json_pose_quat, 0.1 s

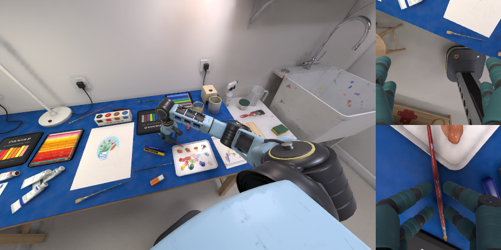R 509 -195 32, 0 0 -100, -26 97 0, 12, tips 19 -15 131, 19 13 131, -19 13 131, -19 -14 131. L 465 328 404, 0 0 -100, 0 -100 0, 112, tips 19 66 131, 19 -66 131, -19 -66 131, -19 66 131. Base. Head -34 49. Camera 118 -43 613, 54 -37 -75, -56 -83 0
{"right": {"position": [0.509, -0.195, 0.032], "rotation": [0.002, 0.130, -0.991, 0.001], "gripper": 0.012, "thumb": [0.019, -0.015, 0.131], "index": [0.019, 0.013, 0.131], "middle": [-0.019, 0.013, 0.131], "ring": [-0.019, -0.014, 0.131]}, "left": {"position": [0.465, 0.328, 0.404], "rotation": [0.001, 1.000, 0.000, -0.001], "gripper": 0.112, "thumb": [0.019, 0.066, 0.131], "index": [0.019, -0.066, 0.131], "middle": [-0.019, -0.066, 0.131], "ring": [-0.019, 0.066, 0.131]}, "base": [0.000, 0.000, 0.000], "head": [-0.599, 0.852]}

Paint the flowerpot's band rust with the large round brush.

{"right": {"position": [0.508, -0.197, 0.030], "rotation": [0.001, 0.179, -0.984, 0.000], "gripper": 0.015, "thumb": [0.019, -0.016, 0.131], "index": [0.019, 0.015, 0.131], "middle": [-0.019, 0.016, 0.131], "ring": [-0.019, -0.016, 0.131]}, "left": {"rotation": [0.000, 1.000, 0.000, -0.001]}}
